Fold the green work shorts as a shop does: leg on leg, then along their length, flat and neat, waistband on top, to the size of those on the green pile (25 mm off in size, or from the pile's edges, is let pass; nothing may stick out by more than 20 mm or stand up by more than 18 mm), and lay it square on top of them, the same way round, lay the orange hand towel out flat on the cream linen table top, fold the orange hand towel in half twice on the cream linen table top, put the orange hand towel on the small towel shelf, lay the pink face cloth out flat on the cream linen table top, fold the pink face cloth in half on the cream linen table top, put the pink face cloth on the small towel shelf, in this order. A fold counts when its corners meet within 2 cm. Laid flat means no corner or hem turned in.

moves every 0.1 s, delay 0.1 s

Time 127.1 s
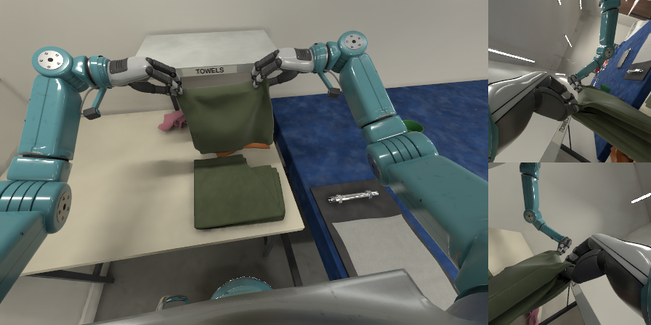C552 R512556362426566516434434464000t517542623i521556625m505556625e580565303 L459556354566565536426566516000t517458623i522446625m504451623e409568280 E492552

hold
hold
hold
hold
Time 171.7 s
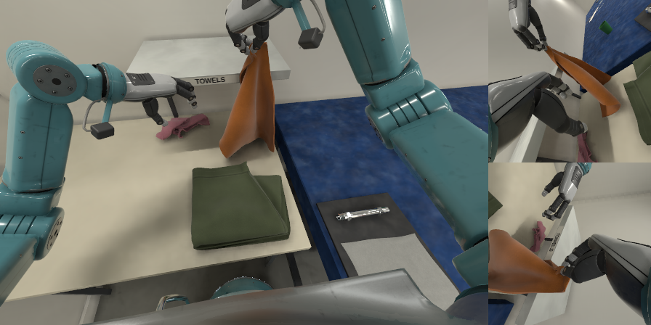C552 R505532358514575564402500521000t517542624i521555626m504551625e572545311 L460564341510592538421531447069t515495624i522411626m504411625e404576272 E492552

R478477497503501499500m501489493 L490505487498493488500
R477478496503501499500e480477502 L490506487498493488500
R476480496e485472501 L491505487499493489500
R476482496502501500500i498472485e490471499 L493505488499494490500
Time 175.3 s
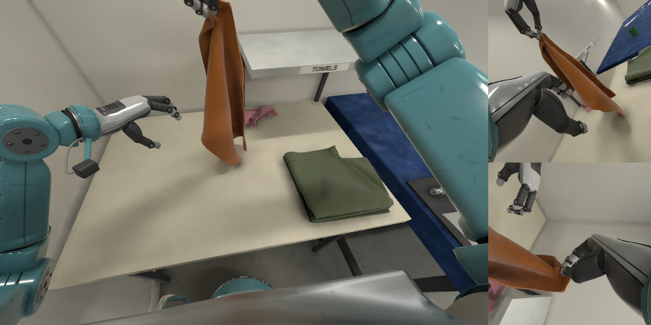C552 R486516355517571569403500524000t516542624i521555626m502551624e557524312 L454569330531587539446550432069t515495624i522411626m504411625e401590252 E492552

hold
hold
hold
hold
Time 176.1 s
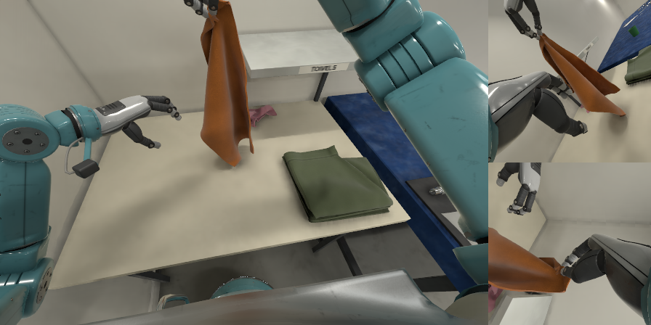C552 R486516355517571569403500524000t516542624i521555626m502551624e557524312 L454569330531587539446550432069t515495624i522411626m504411625e400590252 E492552

hold
hold
hold
hold
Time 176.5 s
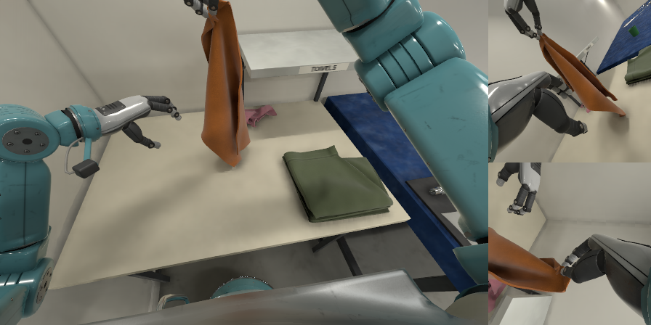C552 R486516355517571569403500524000t516542624i521555626m502551624e557524312 L454569330531587539446550432069t515495624i522411626m504411625e400590252 E492552

hold
hold
hold
hold
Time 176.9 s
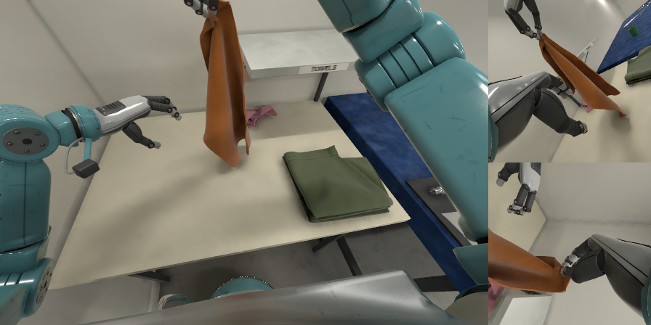C552 R486516355517571569403500524000t516542624i521555626m502551624e557524312 L454569330531587539446550432069t515495624i522411626m504411625e400590252 E492552

hold
hold
hold
hold
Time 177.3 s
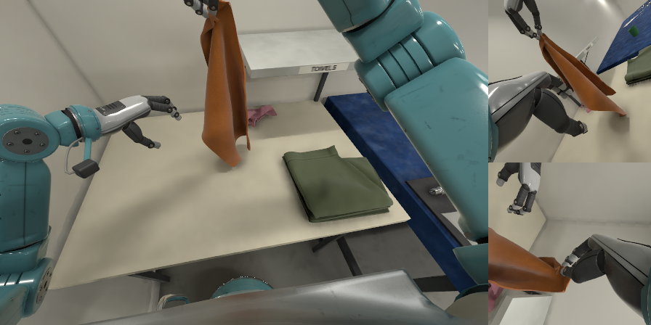C552 R486516355517571569403500524000t516542624i521555626m502551624e557524312 L454569330531587539446550432069t515495624i522411626m504411625e400590252 E492552

hold
hold
hold
hold
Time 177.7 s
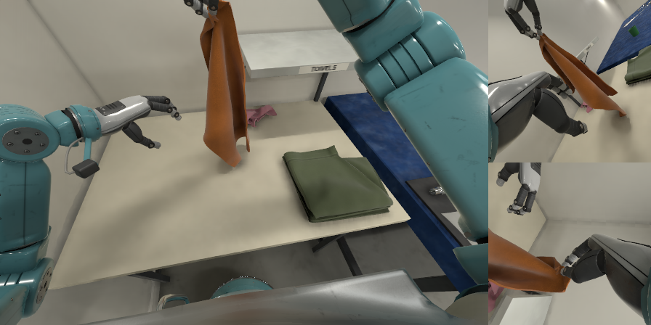C552 R486516355517571569403500524000t516542624i521555626m502551624e557524312 L454569330531587539446550432069t515495624i522411626m504411625e400590252 E492552

hold
hold
hold
hold
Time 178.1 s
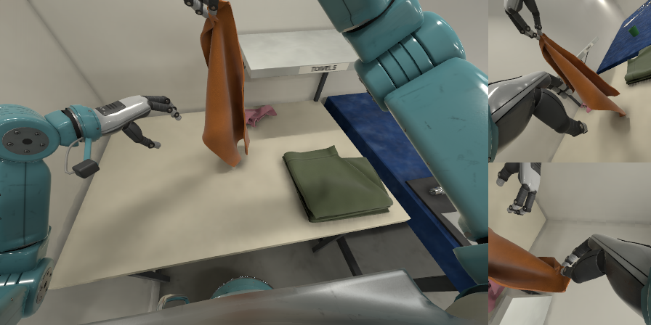C552 R486516355517571569403500524000t516542624i521555626m502551624e557524312 L454569330531587539446550432069t515495624i522411626m504411625e400590252 E492552

hold
hold
hold
hold
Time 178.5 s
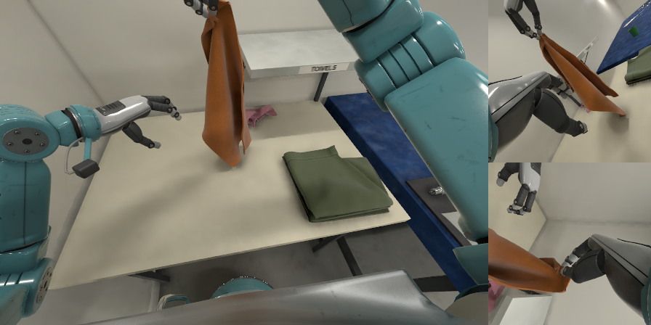C552 R486516355517571569403500524000t516542624i521555626m502551624e557524312 L454569330531587539446550432069t515495624i522411626m504411625e400590252 E492552

hold
hold
hold
hold
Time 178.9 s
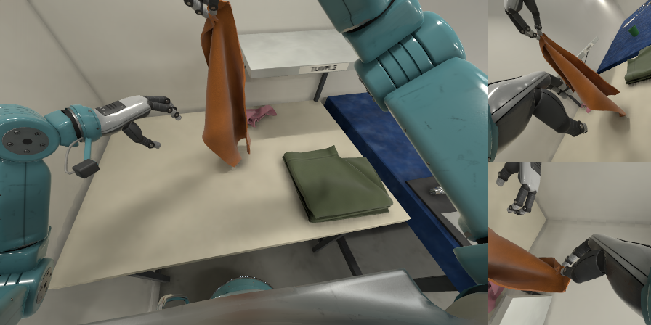C552 R486516355517571569403500524000t516542624i521555626m502551624e557524312 L454569330531587539446550432069t515495624i522411626m504411625e400590252 E492552

hold
hold
hold
hold
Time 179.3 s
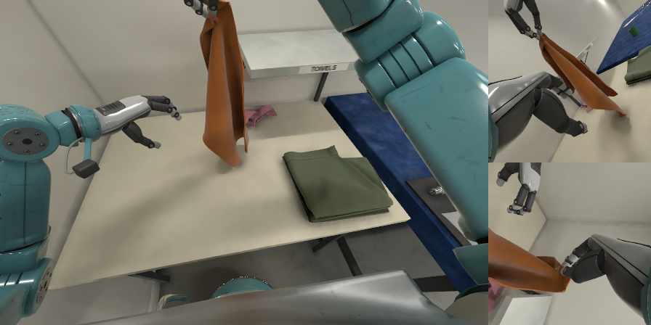C552 R486516355517571569403500524000t516542624i521555626m502551624e557524312 L454569330531587539446550432069t515495624i522411626m504411625e400590252 E492552

hold
hold
hold
hold
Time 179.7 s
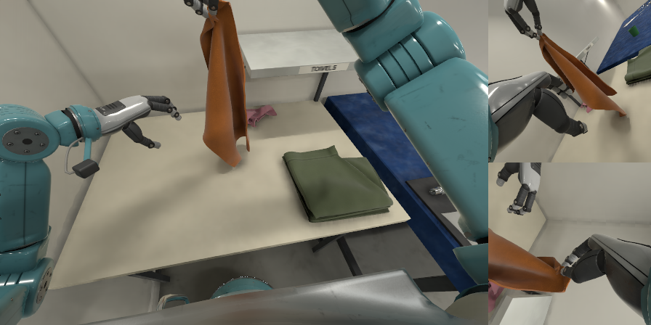C552 R486516355517571569403500524000t516542624i521555626m502551624e557524312 L454569330531587539446550432069t515495624i522411626m504411625e400590252 E492552

L498500504498499498500
L496500508496497497500
L494500512493495495500
L492501516491494493500
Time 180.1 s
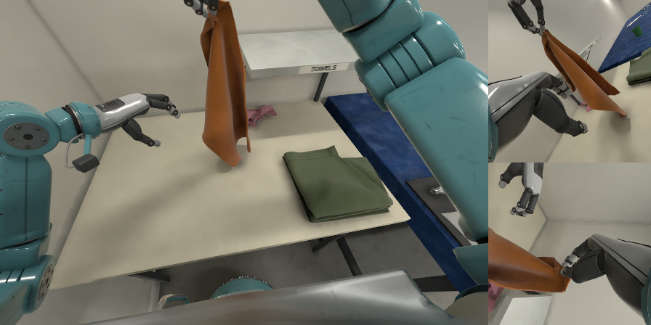C552 R486516355517571569403500524000t516542624i521555626m502551624e557524312 L453569333533587536449549429069t515495624i522411626m504411625e400589253 E492552

L491501519490492491500
L491502520489491491500
L492502521489491491500
L493502521489491490500
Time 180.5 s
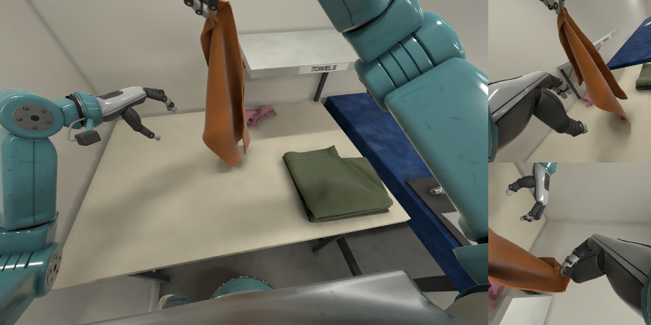C552 R486516355517571569403500524000t516542624i521555626m502551624e557524312 L449569340540588527464542417069t515495624i522411626m504411625e402587258 E492552

L494502521488491490500
L494501520488491491500
L495502520489491491500
L496502520489491490500
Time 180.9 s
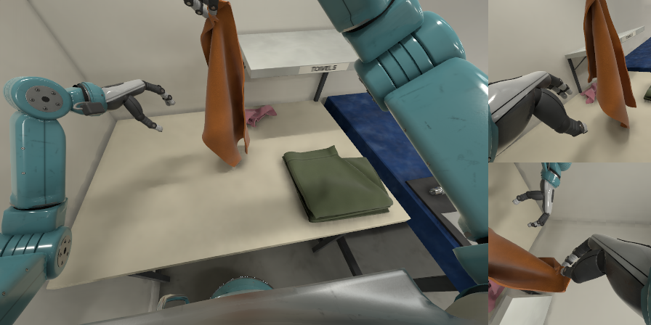C552 R486516355517571569403500524000t516542624i521555626m502551624e557524312 L447570348549585518479532407069t515495624i522411626m504411625e405585265 E492552

L496503519490492489500
L497503519492493488500
L498503518494493486500
L499504518496493485500
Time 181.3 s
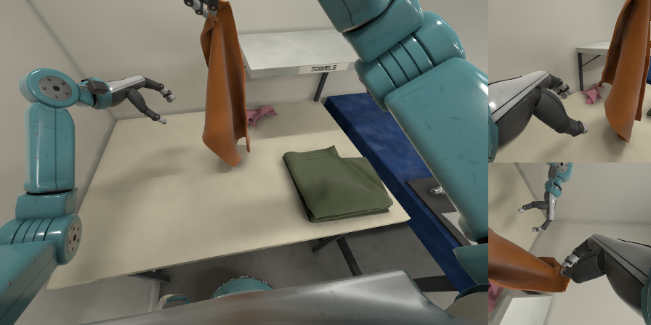C552 R486516355517571569403500524000t516542624i521555626m502551624e557524312 L446571357563577512496518402069t515495624i522411626m504411625e409582270 E492552

L501505518496493485500
L503505517496493485500
L504505517496493485500
L505505517496493485500
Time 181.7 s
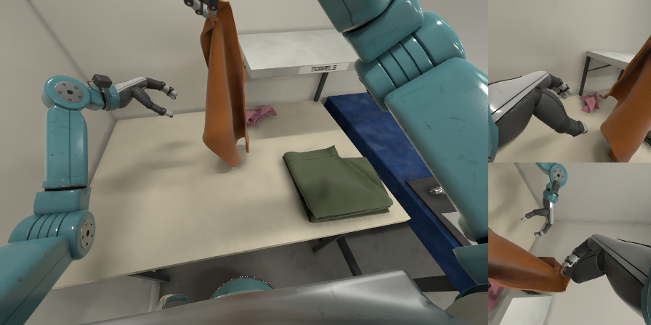C552 R486516355517571569403500524000t516542624i521555626m502551624e557524312 L447572365577562514509511401069t515495624i522411626m504411625e414583272 E492552

L506504516496493486500
L506504514497494487500
L505504510497495490500e504501501
L504503507498497493500e499500499
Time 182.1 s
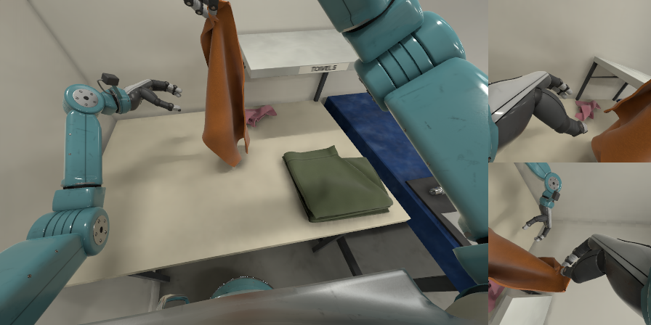C552 R486516355517571569403500524000t516542624i521555626m502551624e557524312 L450574371587546518519502402069t515495624i522411626m504411625e419584274 E492552

L502501504499498497500
L501500501500499499500
hold
hold
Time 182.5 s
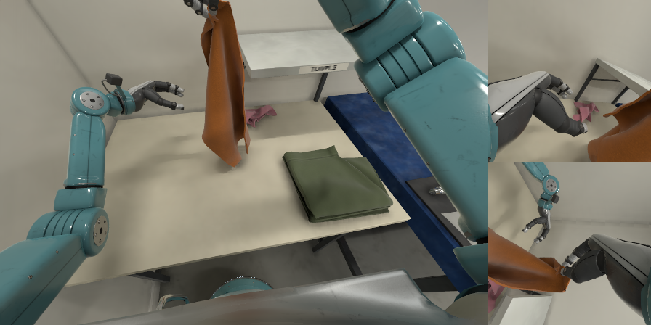C552 R486516355517571569403500524000t516542624i521555626m502551624e557524312 L451574373588542520522500402069t515495624i522411626m504411625e419584274 E492552

hold
hold
hold
hold
hold
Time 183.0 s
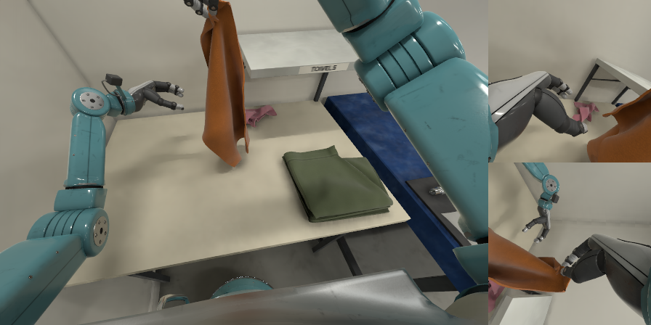C552 R486516355517571569403500524000t516542624i521555626m502551624e557524312 L451574373588542520522500402069t515495624i522411626m504411625e419584273 E492552

hold
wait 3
Lt500499500i500499500m500501500
L503497499t500493500i500504500m500506500
L507493497500499499500t500488500i500510500m500512500
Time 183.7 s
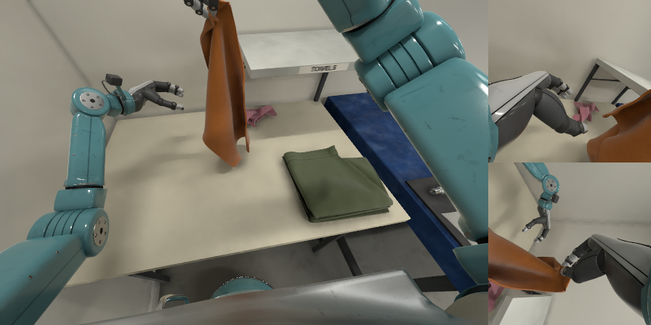C552 R486516355517571569403500524000t516542624i521555626m502551624e557524312 L451574373588542520522500402069t515495624i522411626m504411625e419584273 E492552

L511490496500497499500t500488500m500512500e499503496
L514489496500496499500t500489500i500510500m500512500e495503495
L516488496501496498500t500490500i500512500m500505500e499503497
L518490496501497498500t500497500i500506500m500505500e505505498
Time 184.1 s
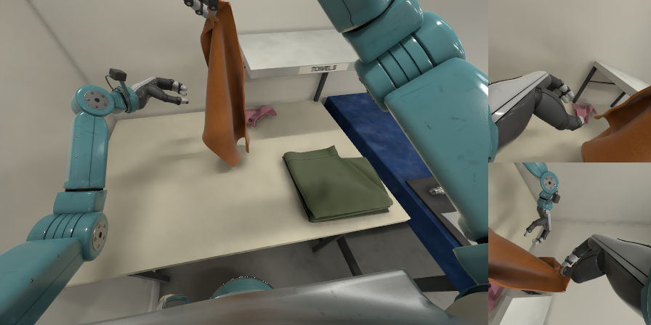C552 R486516355517571569403500524000t516542624i521555626m502551624e557524312 L456570371588541524526500403042t515481625i522423626m504426625e419585272 E492552

L519491497501496498500t500497500i500506500m500504500e504503498
L520493498500496498500i500504499m500501500e501502499
L519495499500496498500t501490498i499509498m500503499e504502500
L519498501500497499500t500499500i500502500m500501500e504501501
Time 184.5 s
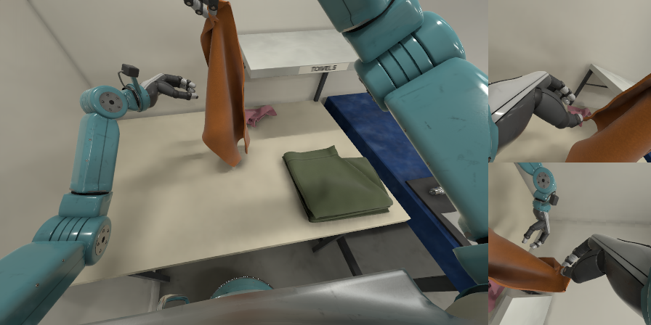C552 R486516355517571569403500524000t516542624i521555626m502551624e557524312 L464566370588538529531500405032t515477625i521431625m504429625e420587272 E492552

L519501502t500493498i500504499m500504499e502498502
L518503504t499503501i500496501m500500501e503498503
L518505505e503498504
L519507506e501496504
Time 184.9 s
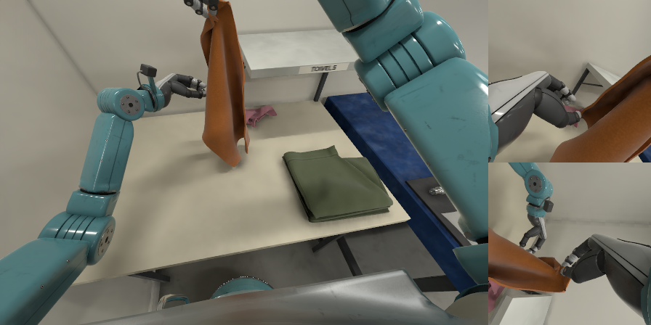C552 R486516355517571569403500524000t516542624i521555626m502551624e557524312 L473567371587538531533500406026t515473624i521433625m504431625e422586272 E492552

L517508507e498495504
L515509507e498495504
L511509506e501497503
L508506505
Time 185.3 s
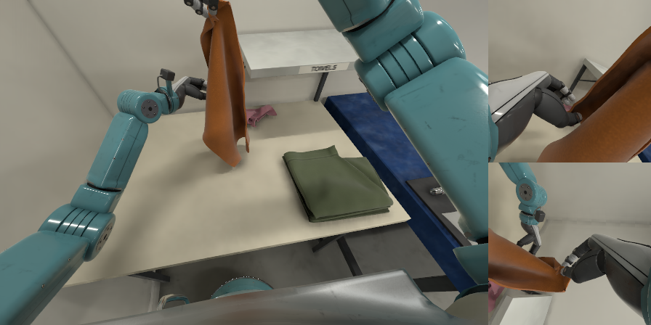C552 R486516355517571569403500524000t516542624i521555626m502551624e557524312 L479570374587538531533500406030t515475625i521431626m504431626e422584275 E492552

L505504502
hold
hold
hold
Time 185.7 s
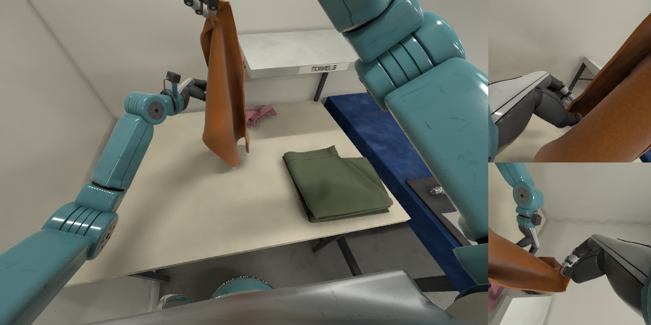C552 R486516355517571569403500524000t516542624i521555626m502551624e557524312 L481572375587538531533500406030t515475625i521431626m504431626e423584275 E492552

hold
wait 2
Lt500494500i500506500m500506500
hold
Lt500494500i500506500m500506500
